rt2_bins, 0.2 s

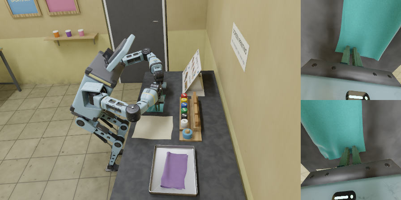R 509 -108 15, 0 0 -100, 100 0 0, 10. L 516 103 15, 0 0 -100, -100 0 0, 9. Base. Camera 707 -1500 1112, -14 80 -58, 99 12 -9

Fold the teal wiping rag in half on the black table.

0 132 128 127 128 128 128 231 132 128 128 128 128 128 233 128 128 128
